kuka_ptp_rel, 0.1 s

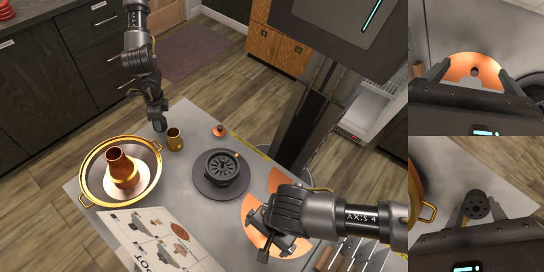R joints 75 41 -118 93 -53 -13 0, 460 -337 66, 0 0 -100, -64 -77 0, 54. L joints 71 26 -109 88 -62 -17 -23, 479 208 65, 0 0 -100, 10 -100 0, 110. Torso joints 864. Base. Camera 732 226 809, -39 -44 -81, -75 66 1

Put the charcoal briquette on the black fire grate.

R: PTP_REL {A1 1.57, A2 0.28, A3 0.72, A4 2.76, A5 -2.23, A6 -0.09, A7 2.63}
R: GRIP(49.7)
